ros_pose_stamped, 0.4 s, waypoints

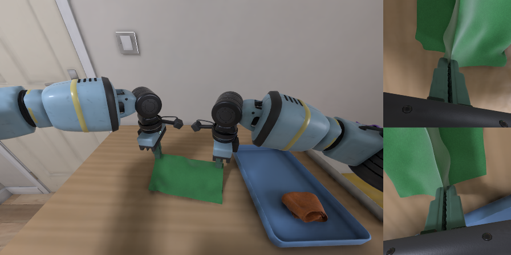R 554 -92 839, 7 -2 -100, 98 -21 7, 2. L 597 123 841, 6 -1 -100, -98 16 -6, 2. Base. Head 0 32. Camera 249 0 1175, 85 0 -53, 0 -100 0
right_pose: {position: {x: 0.5540, y: -0.0925, z: 0.8395}, orientation: {x: 0.776, y: 0.630, z: 0.021, w: 0.026}}
right_gripper: {position: 0.0021}
left_pose: {position: {x: 0.5969, y: 0.1233, z: 0.8408}, orientation: {x: -0.646, y: 0.762, z: -0.025, w: 0.020}}
left_gripper: {position: 0.0020}
base: {forward: 0.0000, left: 0.0000, turn_left: 0.000}
head: {pan: 0.000, tilt: 0.559}

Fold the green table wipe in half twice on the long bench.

right_pose: {position: {x: 0.5540, y: -0.0925, z: 0.8405}, orientation: {x: 0.773, y: 0.633, z: 0.021, w: 0.026}}
right_gripper: {position: 0.0009}
left_pose: {position: {x: 0.5968, y: 0.1233, z: 0.8421}, orientation: {x: -0.647, y: 0.762, z: -0.024, w: 0.021}}
left_gripper: {position: 0.0008}
base: {forward: 0.0000, left: 0.0001, turn_left: 0.000}
